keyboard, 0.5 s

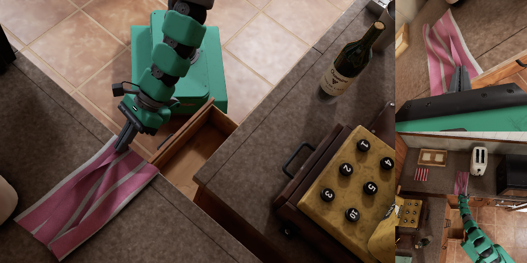R -78 953 394, -46 64 -62, -55 34 76, 2. Camera 1874, 11 90 42, 99 -12 0

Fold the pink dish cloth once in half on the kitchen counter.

> i3 q1 j2 z24
